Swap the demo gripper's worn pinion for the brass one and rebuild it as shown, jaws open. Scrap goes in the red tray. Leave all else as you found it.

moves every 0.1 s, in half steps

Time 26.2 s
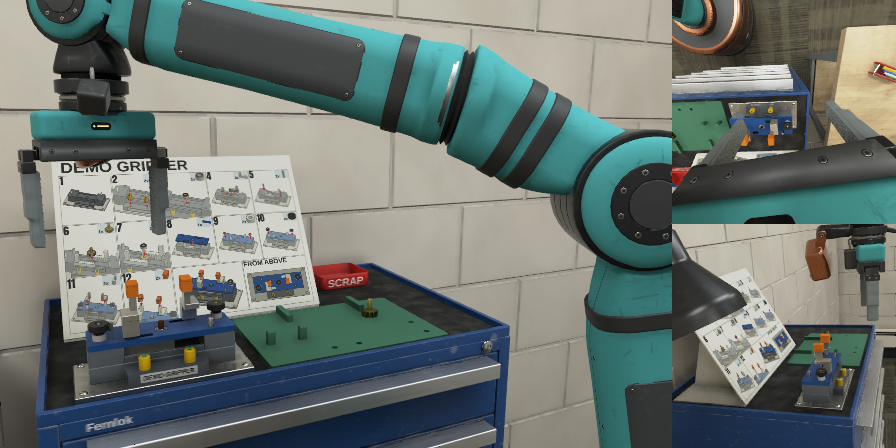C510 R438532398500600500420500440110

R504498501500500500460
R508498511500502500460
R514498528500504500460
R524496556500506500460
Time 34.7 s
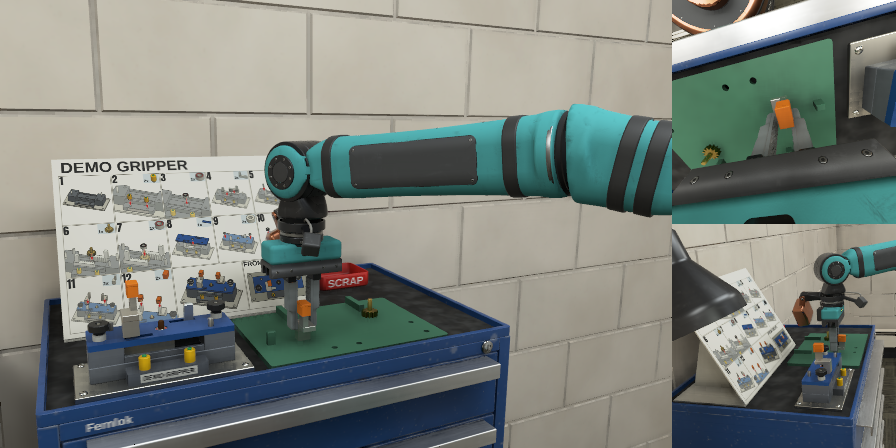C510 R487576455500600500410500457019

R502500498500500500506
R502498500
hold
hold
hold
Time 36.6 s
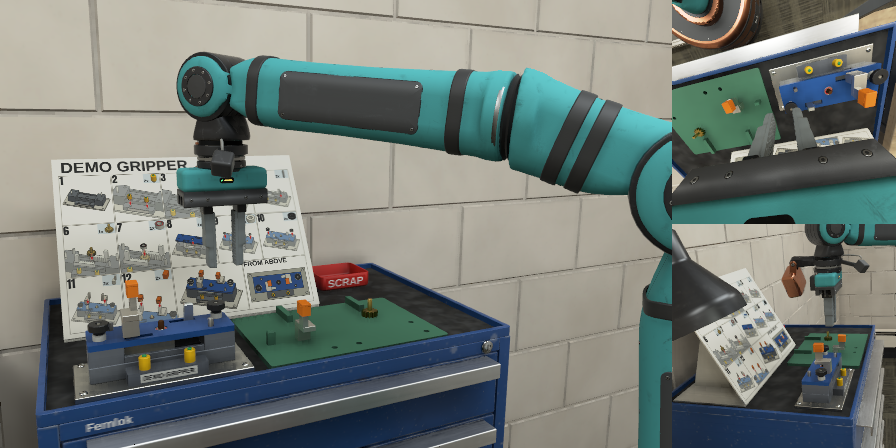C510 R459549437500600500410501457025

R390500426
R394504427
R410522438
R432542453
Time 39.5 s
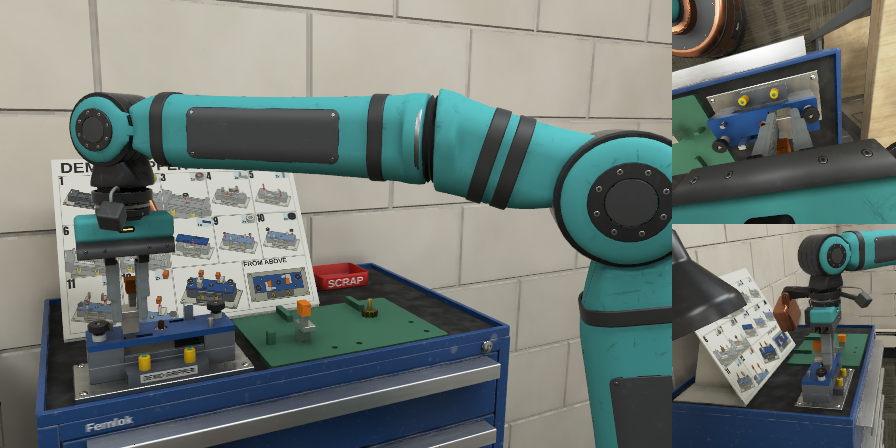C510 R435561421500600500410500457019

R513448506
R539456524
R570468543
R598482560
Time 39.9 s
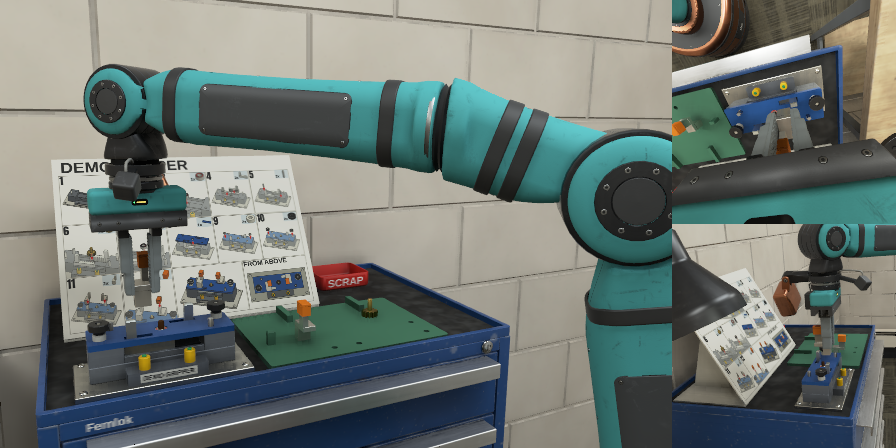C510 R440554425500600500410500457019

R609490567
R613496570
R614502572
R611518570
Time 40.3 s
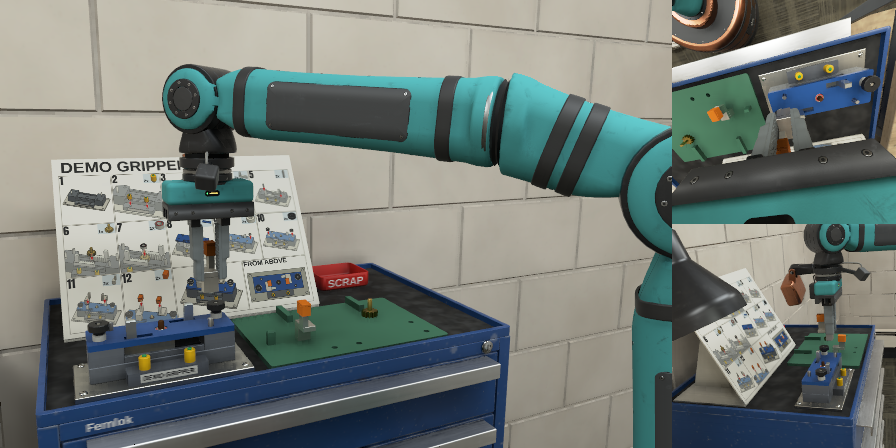C510 R460553437500600499410499457019

R603540566
R581570551
R555590535
R530578517
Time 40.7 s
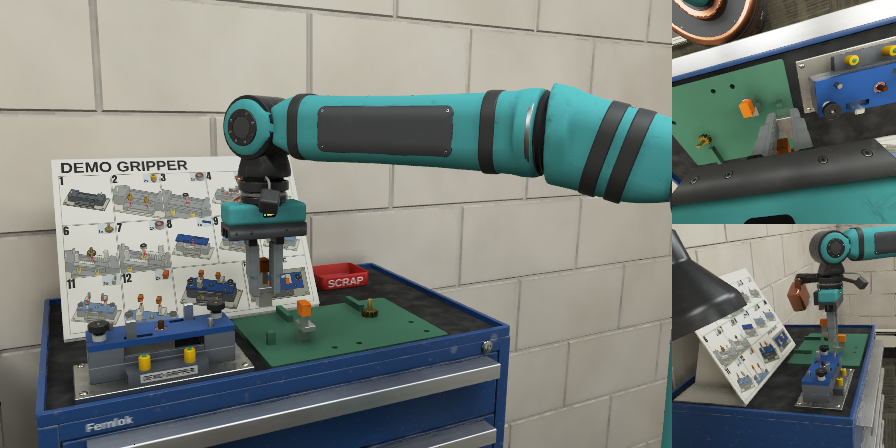C510 R475564447500600499410499457019

R513548506
R504518499
hold
hold
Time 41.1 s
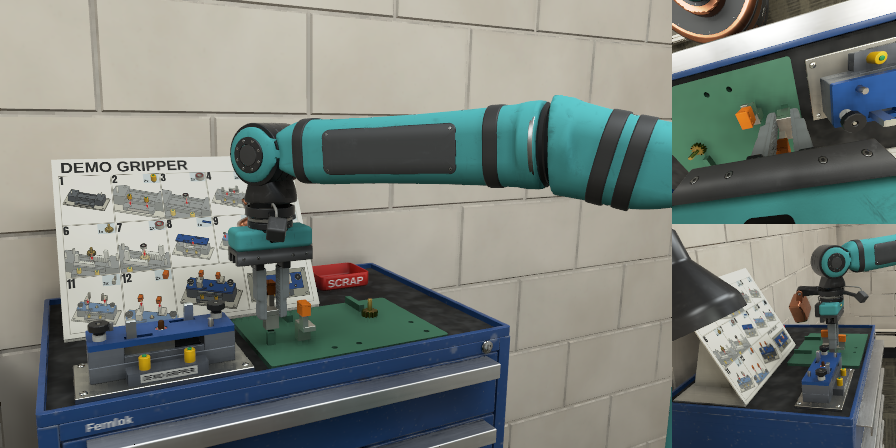C510 R476570448500600500410500457019

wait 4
R502498500
R502502500
R502508500
R502514500
R502518500
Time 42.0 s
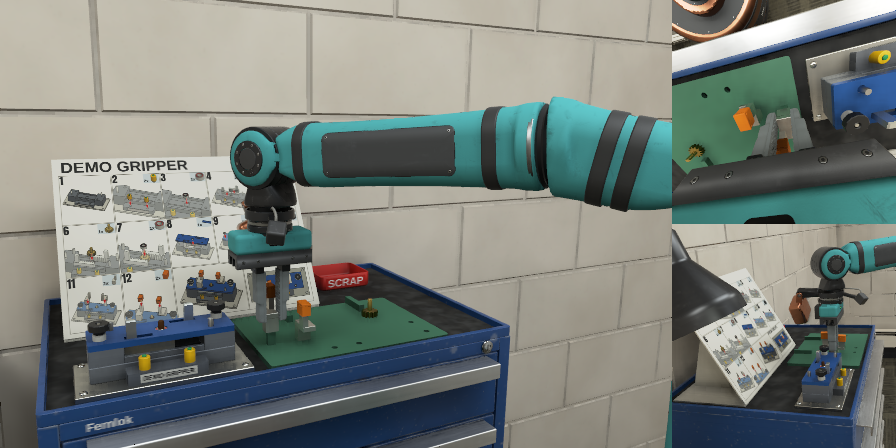C510 R476572448500600500410500457019

R502520498
R502520500
R502518500
R502512500
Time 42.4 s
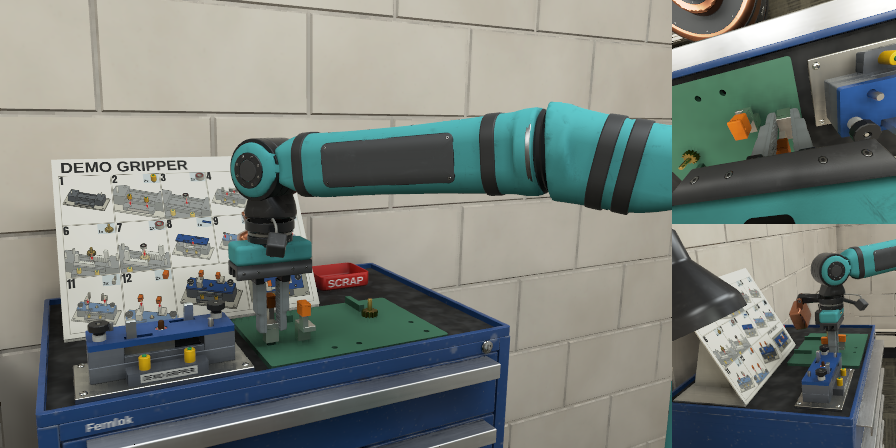C510 R476576448500600499410500457019

hold
hold
R502500500502500500514
hold
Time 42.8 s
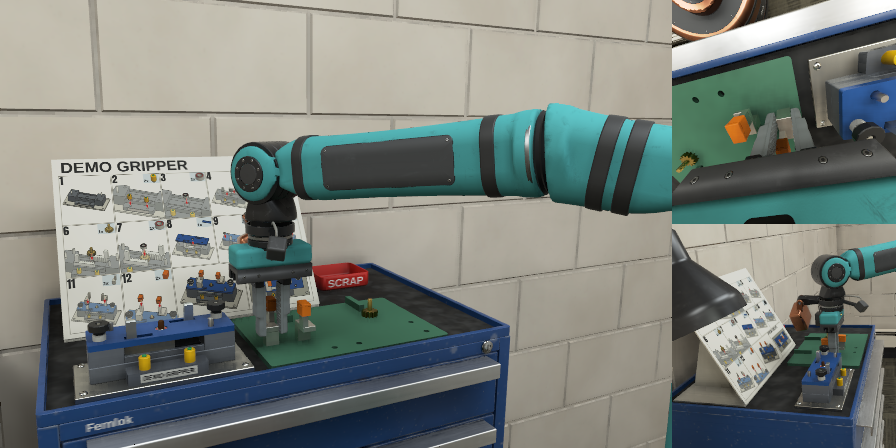C510 R476577448500600500410500457032

R502498498
hold
hold
hold
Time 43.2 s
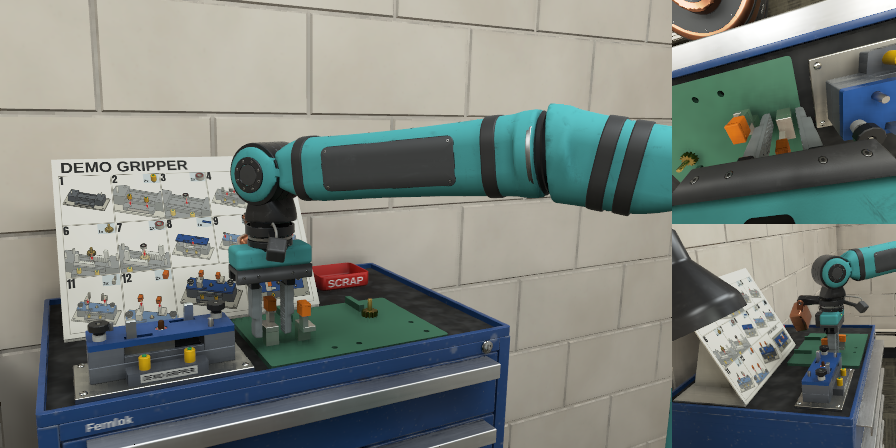C510 R476577448500600500410500457033

R502480500
R500458498500506500500
R491424493500538500500
R476400484500574500500
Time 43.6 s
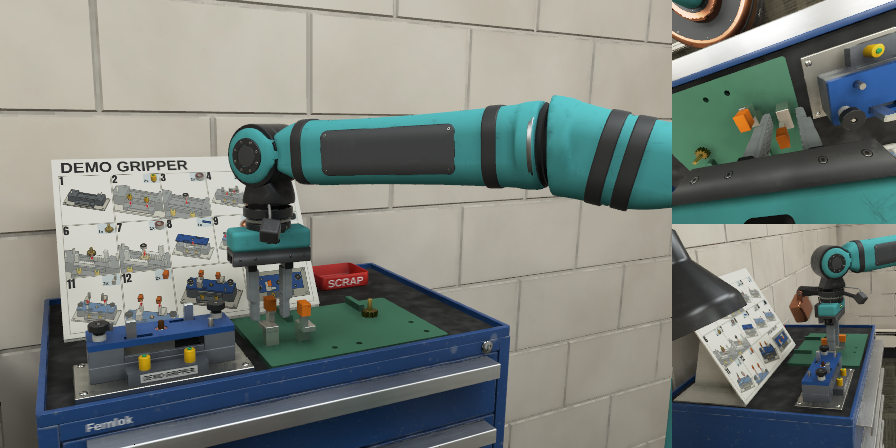C510 R475568448500600500405500469033

R448400470500598500500
R422422454500606500500
R398454442500608500500
R389478434498610500500
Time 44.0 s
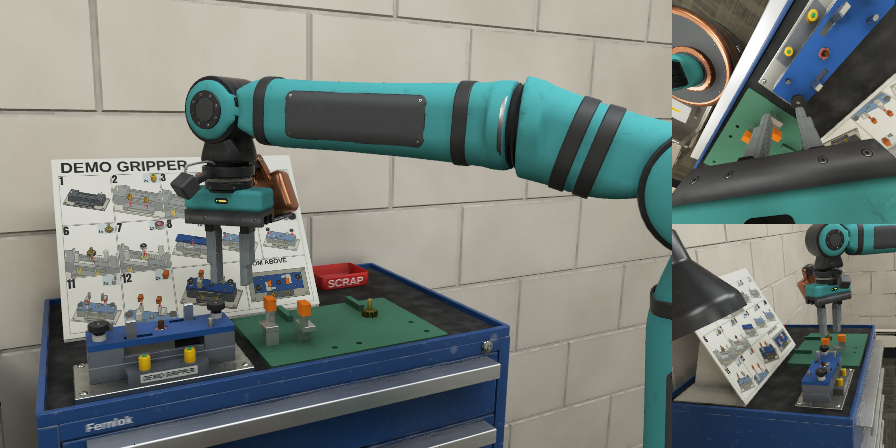C510 R461555440500600501406500533033

R383494433498610500500
R383498431498608502500
R383500431500608502500
R387502434500606502500
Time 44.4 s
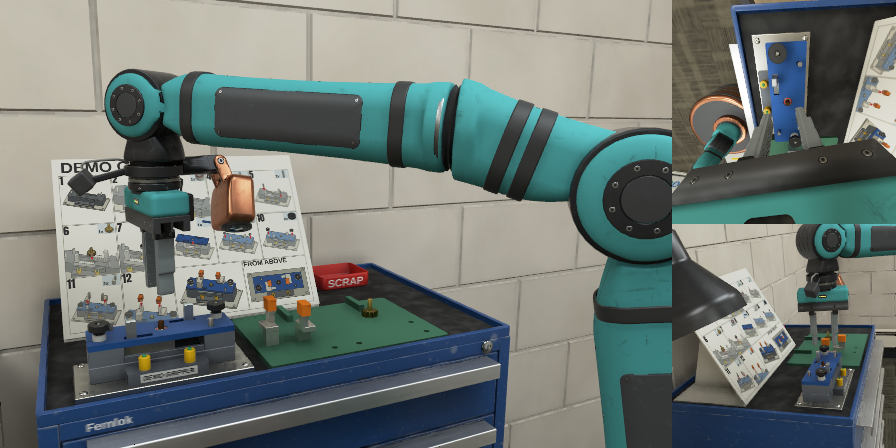C510 R439555428500600501448499585033

R398512440498600500500
R417524451498588500500
R448538470498558500500
R478544484
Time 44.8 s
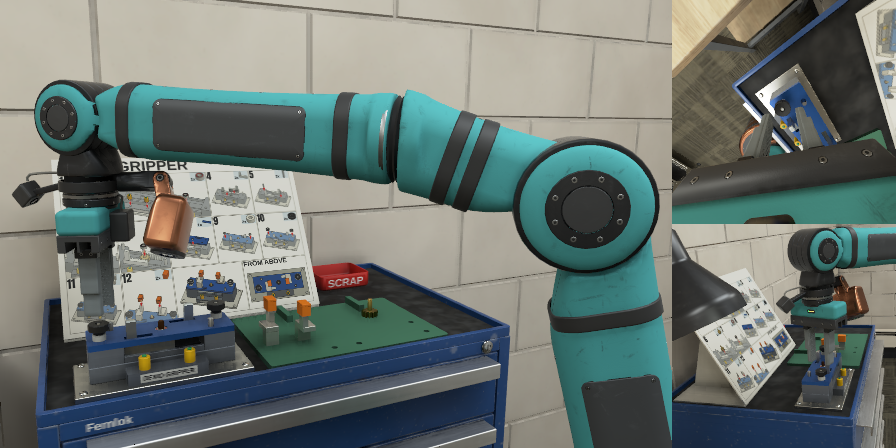C510 R425560420501600500493500600033

R497542495500506502500
R502532498
R502520498
R502508500
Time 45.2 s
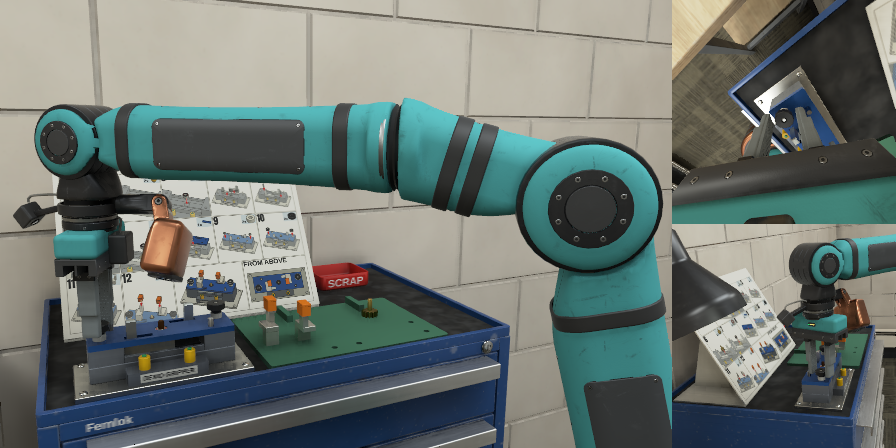C510 R425566420500600500494500600033

hold
hold
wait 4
R502498498500500500467
hold
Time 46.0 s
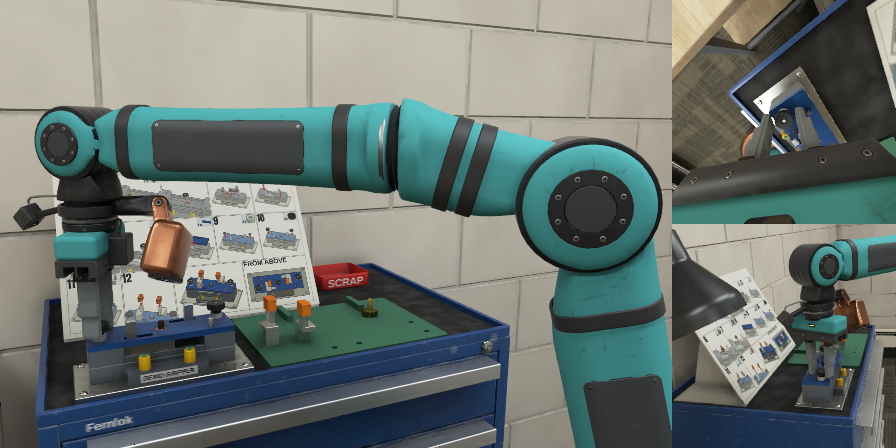C510 R425566420500600500494500600023

hold
hold
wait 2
R502496500500454500500
R502496500500408500500
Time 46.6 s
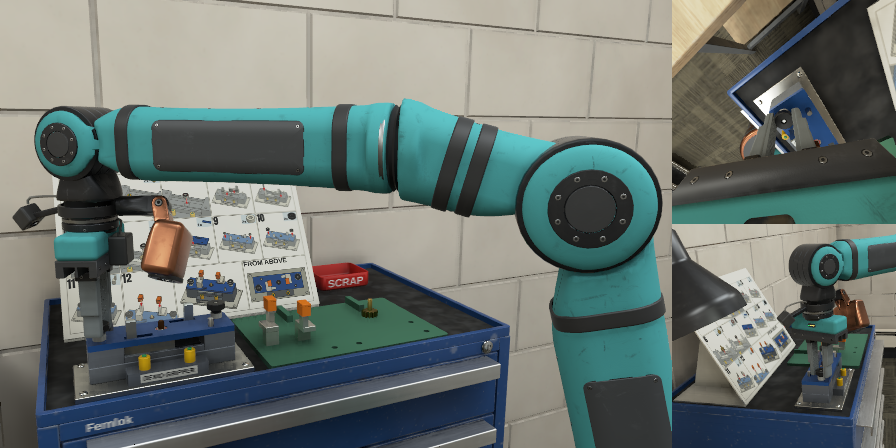C510 R425566420500600500488500599023

R502496500500376500500
R502496500500370500500
R502496500500368500500
R502496500500368500500
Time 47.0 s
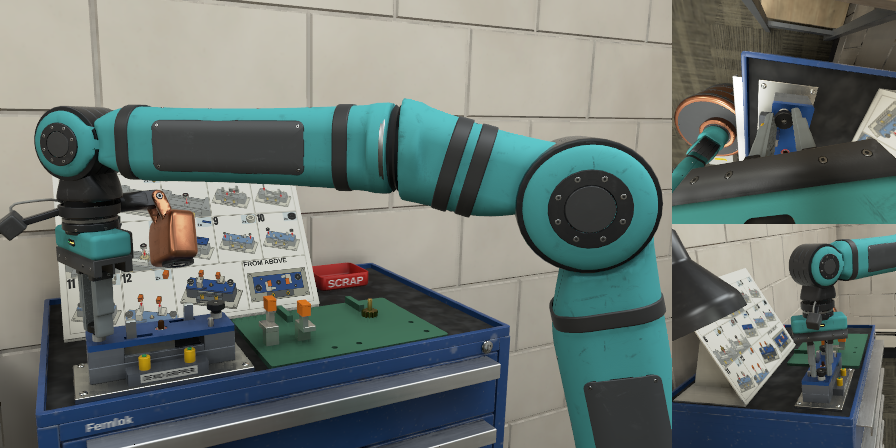C510 R425566420500600500421500561023

R502496500500368500500
R502496500500368500500
R502496500500368500500
R502496500500368500500
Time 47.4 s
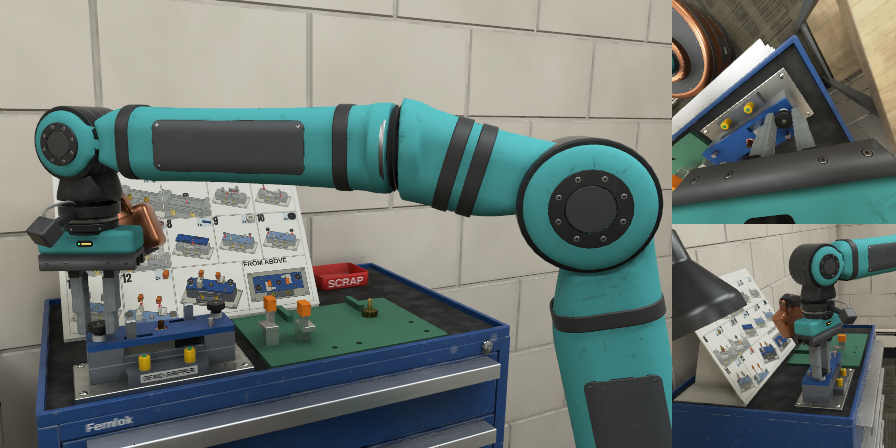C510 R425566420500600500401500483023

R502496500500368500500
R502496500500368500500
R502496500500368500500
R502496500500368500500
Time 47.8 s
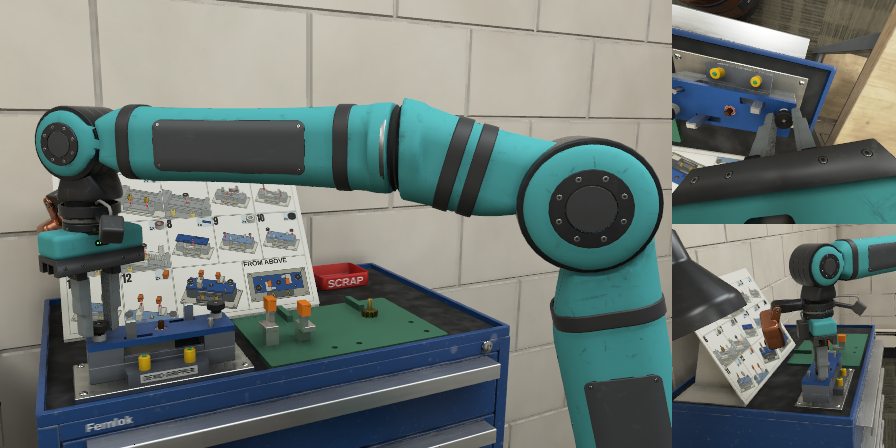C510 R425566420500600500445500416023

R502496500500368500500
R502496500500368500500
R502496500500368500500
R502496500500368500500
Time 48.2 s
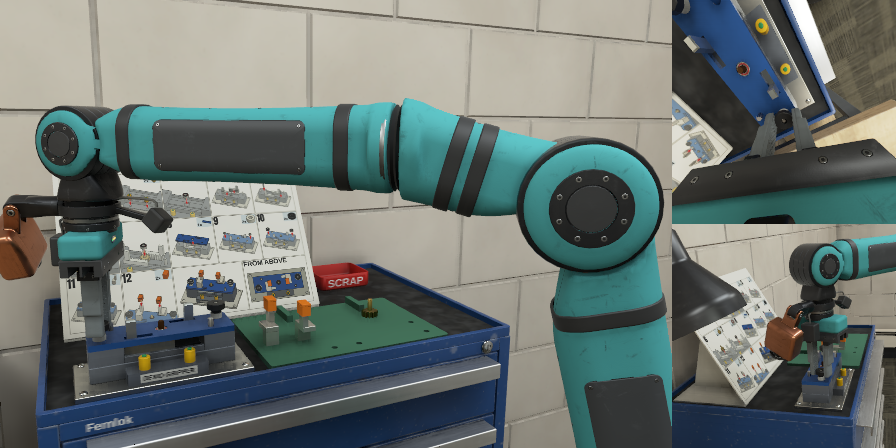C510 R425566420500600500525500403023

R502496500500368500500
R502496500500368500500
R502496500500368500500
R502496498500368500500
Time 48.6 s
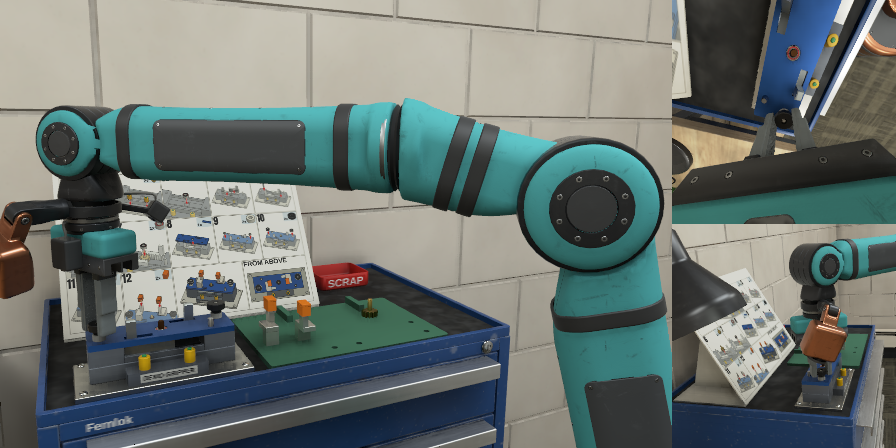C510 R425566420500600500588500452023

R502496498500368500500
R502496498500368500500
R502496498500368498500
R502496498500368498500
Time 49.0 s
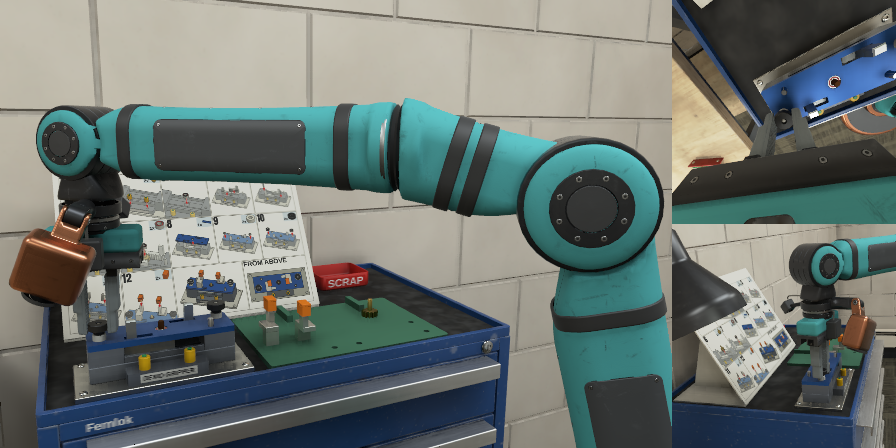C510 R425566420500600500595500533023

R502496498500368500500
R502496498500376500500
R502496500500414500500
R502496500500458500500
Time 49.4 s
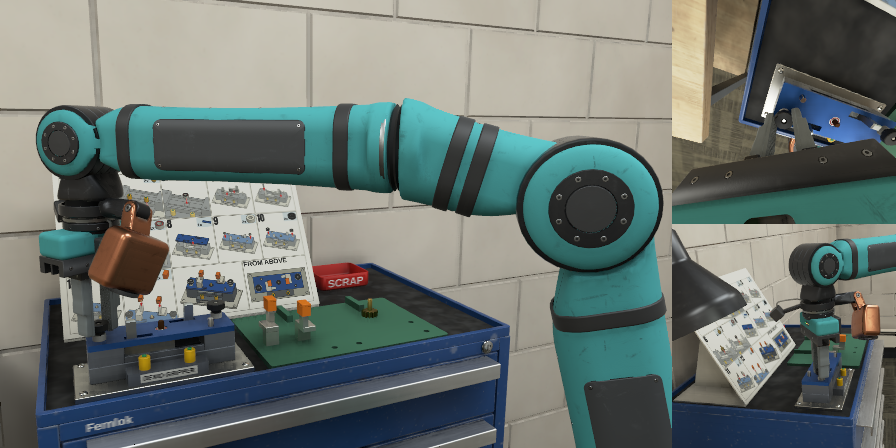C510 R425566420500600500548500588023

R502496500500488500500
hold
hold
R502496498500500500514
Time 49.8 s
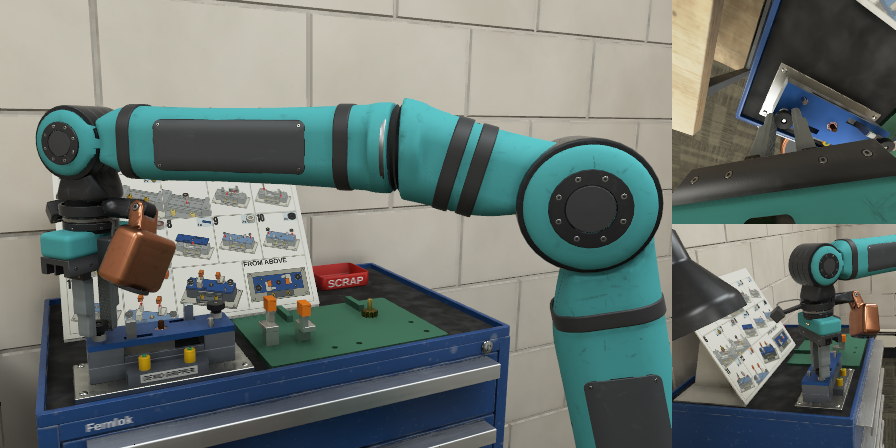C510 R425566420500600500542500591023

R502496498500500500510
hold
R504498501
R504498501500502500500
